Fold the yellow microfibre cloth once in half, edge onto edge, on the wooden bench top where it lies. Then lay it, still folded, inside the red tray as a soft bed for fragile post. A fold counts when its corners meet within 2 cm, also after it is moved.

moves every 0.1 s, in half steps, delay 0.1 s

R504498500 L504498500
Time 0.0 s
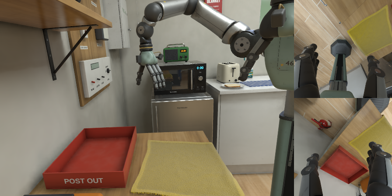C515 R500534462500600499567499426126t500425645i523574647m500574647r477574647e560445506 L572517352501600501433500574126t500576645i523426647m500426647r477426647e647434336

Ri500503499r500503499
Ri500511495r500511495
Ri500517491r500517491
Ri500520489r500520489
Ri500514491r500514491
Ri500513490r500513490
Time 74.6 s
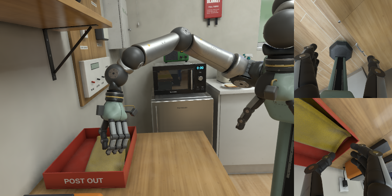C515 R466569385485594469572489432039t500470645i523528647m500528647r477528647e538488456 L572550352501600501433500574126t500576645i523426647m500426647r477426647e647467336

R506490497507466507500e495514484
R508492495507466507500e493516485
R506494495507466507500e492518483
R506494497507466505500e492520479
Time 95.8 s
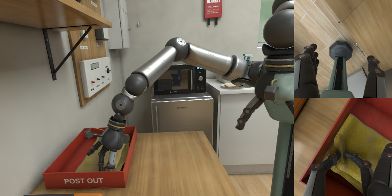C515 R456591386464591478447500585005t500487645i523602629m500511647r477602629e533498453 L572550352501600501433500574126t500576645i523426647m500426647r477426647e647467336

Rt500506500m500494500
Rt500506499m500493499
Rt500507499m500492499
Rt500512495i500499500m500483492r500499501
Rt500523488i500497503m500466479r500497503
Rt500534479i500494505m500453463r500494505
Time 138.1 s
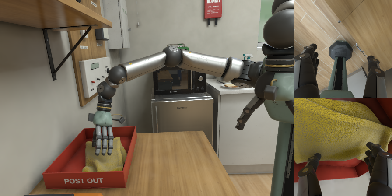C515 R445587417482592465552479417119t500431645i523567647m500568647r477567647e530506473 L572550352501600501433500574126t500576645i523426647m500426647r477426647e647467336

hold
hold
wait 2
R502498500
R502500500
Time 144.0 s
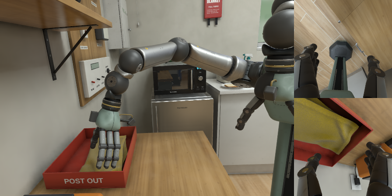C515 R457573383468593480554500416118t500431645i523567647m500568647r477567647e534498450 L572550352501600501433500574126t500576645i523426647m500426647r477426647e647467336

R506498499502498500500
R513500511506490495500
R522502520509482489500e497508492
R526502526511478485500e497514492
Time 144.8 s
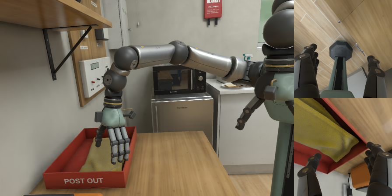C515 R463574390483597484570500428118t500431645i523567647m500568647r477567647e532501450 L572550352501600501433500574126t500576645i523426647m500426647r477426647e647467336

R508498503e499512484
hold
R504498502500500500500
hold
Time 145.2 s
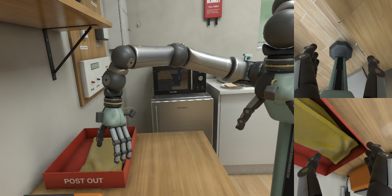C515 R464574390485598485571500430118t500431645i523567647m500568647r477567647e532504448 L572550352501600501433500574126t500576645i523426647m500426647r477426647e647467336

R506496497500502500500
R519484484498516498500
R530474475496532496500e503504488
R524480482491556493500
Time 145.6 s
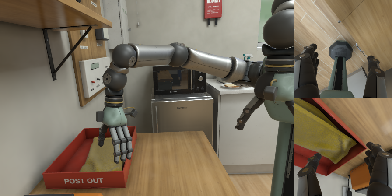C515 R466573388485598485565499424118t500431645i523567647m500568647r477567647e532503448 L572550352501600501433500574126t500576645i523426647m500426647r477426647e647467336

R512494495489576489500
R504498500487586489500
R504500502487588489500
R504498502487586489500
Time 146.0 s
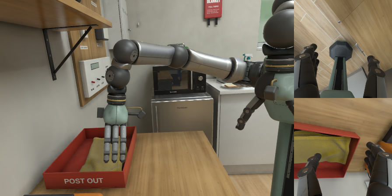C515 R468571387485598486514488402118t500431645i523567647m500568647r477567647e532505447 L572550352501600501433500574126t500576645i523426647m500426647r477426647e647467336

R504496500485588487500
R504496500485588487500
R504496500487588489500
R504498502487586489500
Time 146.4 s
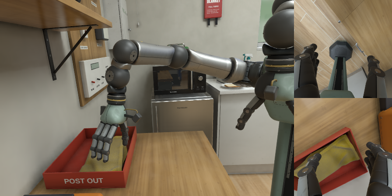C515 R468571387485598485449480416118t500431645i523567647m500568647r477567647e531505447 L572550352501600501433500574126t500576645i523426647m500426647r477426647e647467336

R506498497485582489500
R517500486479560490500e497496528
R530504477475534494500e495494557
R525502486482514498500
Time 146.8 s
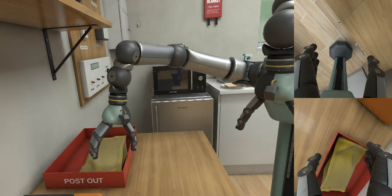C515 R470571384485597480413477456118t500431645i523567647m500568647r477567647e531505451 L572550352501600501433500574126t500576645i523426647m500426647r477426647e647467336

R512498495
hold
hold
hold
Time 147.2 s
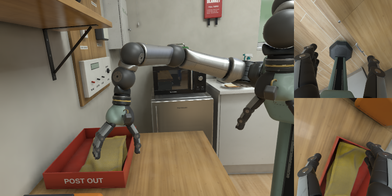C515 R472572383485596475412476460118t500431645i523567647m500568647r477567647e530504457 L572550352501600501433500574126t500576645i523426647m500426647r477426647e647467336

hold
R504498504
hold
hold
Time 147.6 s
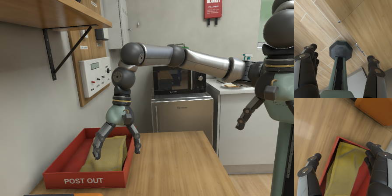C515 R472572383485596475412476460118t500431645i523567647m500568647r477567647e530505457 L572550352501600501433500574126t500576645i523426647m500426647r477426647e647467336

hold
R504496500507458511500e509472491
R504496500514414523500
R504494502516396527500
R504498502516396527500
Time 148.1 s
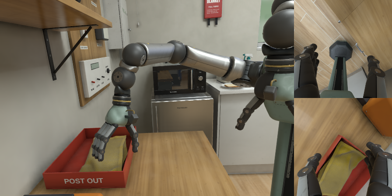C515 R472572383484596475431472434118t500431645i523567647m500568647r477567647e532500457 L572550352501600501433500574126t500576645i523426647m500426647r477426647e647467336

R502498500516396525500
R499498506518402524500
R477496530518434524500
R455496556518466524500
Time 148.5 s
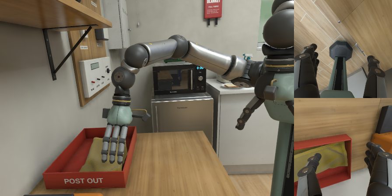C515 R471572384485596476503476403118t500431645i523567647m500568647r477567647e534495457 L572550352501600501433500574126t500576645i523426647m500426647r477426647e647467336

R442500572518482524500
R438504574518486524500
R440506570520486524500
R449514563518488522500
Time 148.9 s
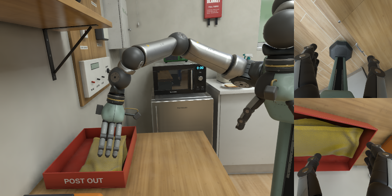C515 R459573398471595485526492404118t500431645i523567647m500568647r477567647e535493460 L572550352501600501433500574126t500576645i523426647m500426647r477426647e647467336

R459538552511492515500
R469558539
R484558522
R497540506
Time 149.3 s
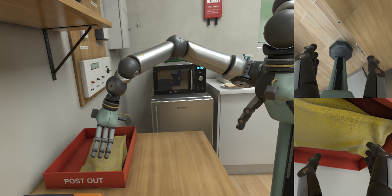C515 R448581409462592491532504405118t500431645i523567647m500568647r477567647e533496462 L572550352501600501433500574126t500576645i523426647m500426647r477426647e647467336

R504526500
R506514499
R504504500
hold
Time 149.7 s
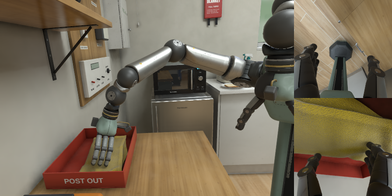C515 R447588410462592491532504405118t500431645i523567647m500568647r477567647e532500462 L572550352501600501433500574126t500576645i523426647m500426647r477426647e647467336

hold
R504498500
hold
R504498500
hold
R502500500
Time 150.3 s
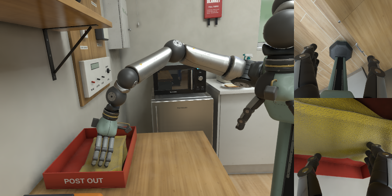C515 R447589410462592491532504405118t500431645i523567647m500568647r477567647e532500462 L572550352501600501433500574126t500576645i523426647m500426647r477426647e647467336

R502500500
R504500500
R504500502
R504500502
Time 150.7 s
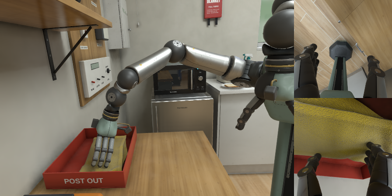C515 R447589410462592491532504405118t500431645i523567647m500568647r477567647e532500462 L572550352501600501433500574126t500576645i523426647m500426647r477426647e647467336

R504500500
R502502500
hold
hold
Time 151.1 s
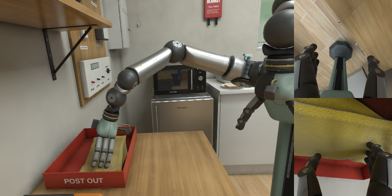C515 R447590410462592491532503405118t500431645i523568647m500568647r477567647e532501462 L572550352501600501433500574126t500576645i523426647m500426647r477426647e647467336

hold
R500498500
R494500501
R490500501i500499500
R488498501
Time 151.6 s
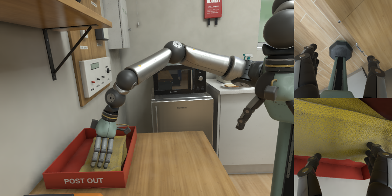C515 R446590410462592490532503405118t500431645i523568646m500568647r477567647e531501462 L572550352501600501433500574126t500576645i523426647m500426647r477426647e647467336

R488498501
R488500501
R488498501
R488498501i500498501
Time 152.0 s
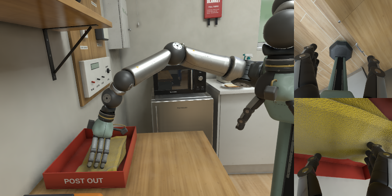C515 R443590410462592490532503405118t500431645i523568646m500568647r477567647e531503459 L572550352501600501433500574126t500576645i523426647m500426647r477426647e647467336

R488500501
R488500501
R492498501i500497501
hold
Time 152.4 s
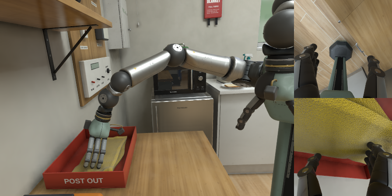C515 R440590410462592490532503405118t500431645i523569646m500568647r477567647e531504457 L572550352501600501433500574126t500576645i523426647m500426647r477426647e647467336

hold
Ri500497501
hold
R504486498i500496501
R506468495
R517454484500500502500
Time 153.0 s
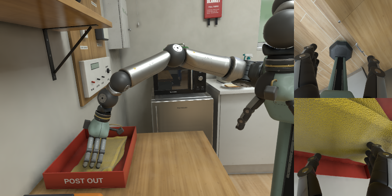C515 R439589410462592490532503405118t500431645i523567647m500568647r477567647e531504456 L572550352501600501433500574126t500576645i523426647m500426647r477426647e647467336

R533448469497498506500i500501500
R544448458495496509500
R548454455495496509500i500502500
R552466451495496509500
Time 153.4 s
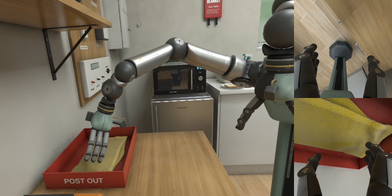C515 R445579405459590488533503406118t500431645i523566647m500568647r477567647e533497459 L572550352501600501433500574126t500576645i523426647m500426647r477426647e647467336

R556480449495496509500
R558488449495496509500
R558494451495496509500
R552496457497496508500
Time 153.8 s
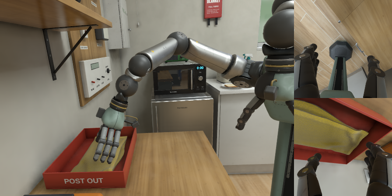C515 R456574393453587483536501407118t500431645i523567647m500568647r477567647e536492462 L572550352501600501433500574126t500576645i523426647m500426647r477426647e647467336

R545498464497496506500
R532496473496498504500
hold
R504498498
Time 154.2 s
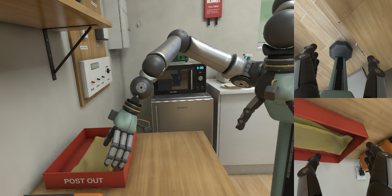C515 R465574386449584480538500407118t500431645i523567647m500568647r477567647e537490462 L572550352501600501433500574126t500576645i523426647m500426647r477426647e647467336

hold
hold
hold
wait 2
R504498498
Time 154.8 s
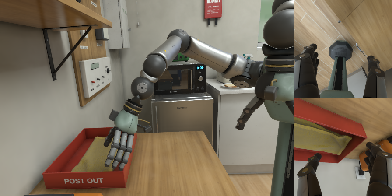C515 R466574385450584480538500407118t500431645i523567647m500568647r477567647e537490462 L572550352501600501433500574126t500576645i523426647m500426647r477426647e647467336

hold
hold
hold
R507494491496508498500
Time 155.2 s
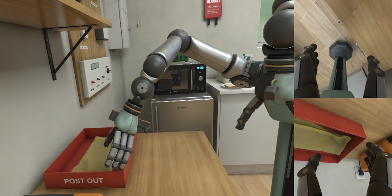C515 R466574385450584480538500407118t500431645i523567647m500568647r477567647e537490462 L572550352501600501433500574126t500576645i523426647m500426647r477426647e647467336

R510492483489518495500
R514492477487524493500
R514492475485526493500
R514492473485526493500
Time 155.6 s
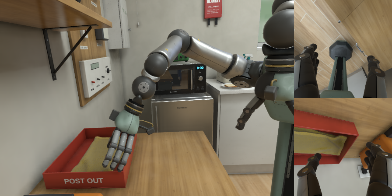C515 R467573381450584480524492403118t500431645i523567647m500568647r477567647e537490459 L572550352501600501433500574126t500576645i523426647m500426647r477426647e647467336

R514492475487526493500
R514492477487524493500
R512492481487520493500
R512492483489518495500
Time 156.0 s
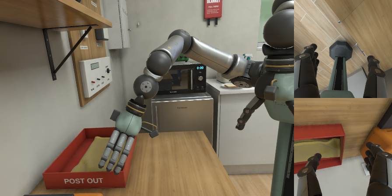C515 R470572376451585481505481402118t500431645i523567647m500568647r477567647e537491454 L572550352501600501433500574126t500576645i523426647m500426647r477426647e647467336

R509494487494514497500
R505496493496508498500
hold
R504498500
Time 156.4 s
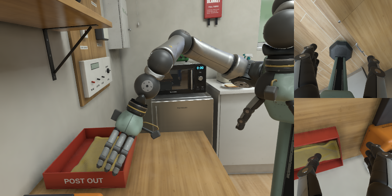C515 R471571373452586481496476403118t500431645i523567647m500568647r477567647e537491452 L572550352501600501433500574126t500576645i523426647m500426647r477426647e647467336

hold
R506496503t500498500i500502500m500502500r500502500
R519486528506496495500t500494500i500506500m500505500r500506500
R533476555511494489500t500493500i500507500m500506500r500507500
R545466576513494485500e507482550
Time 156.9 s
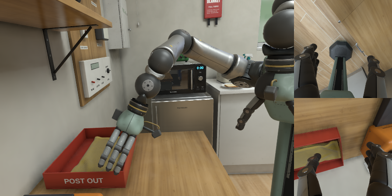C515 R472571376453587482497478403122t500429645i523569647m500570647r477569647e537490454 L572550352501600501433500574126t500576645i523426647m500426647r477426647e647467336

R552464584514494483500
R552464586516492482500
R550466582519492484500
R545472570515494487500
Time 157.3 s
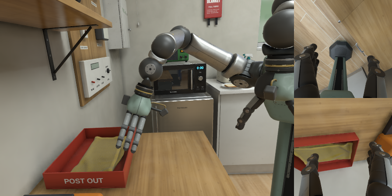C515 R482564394464593489500488401126t500424645i523574647m500574647r477574647e540485467 L572550352501600501433500574126t500576645i523426647m500426647r477426647e647467336

R540474563513496487500
R531478551511496489500
R524482540509496491500e517478507
R516490523505498493500e514480499
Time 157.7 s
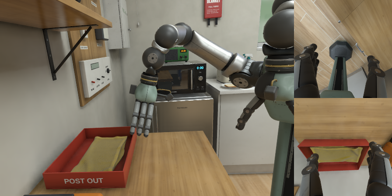C515 R490559407473596497504498400126t500424645i523574647m500574647r477574647e543481475 L572550352501600501433500574126t500576645i523426647m500426647r477426647e647467336

hold
hold
R502498500
hold
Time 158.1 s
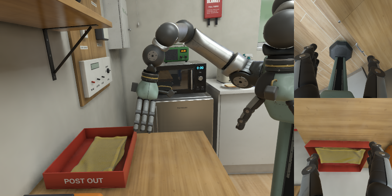C515 R492558410476597499505500400126t500424645i523574647m500574647r477574647e545479476 L572550352501600501433500574126t500576645i523426647m500426647r477426647e647467336

hold
hold
hold
R504498500
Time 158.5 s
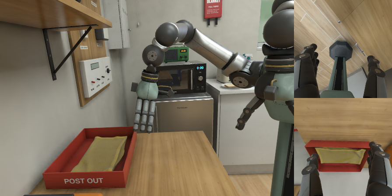C515 R492558411476597499505500400126t500424645i523574647m500574647r477574647e545479476 L572550352501600501433500574126t500576645i523426647m500426647r477426647e647467336

hold
hold
hold
hold
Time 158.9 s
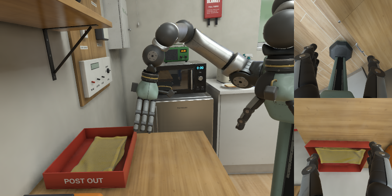C515 R492558411476597499505500400126t500424645i523574647m500574647r477574647e545479476 L572550352501600501433500574126t500576645i523426647m500426647r477426647e647467336

done
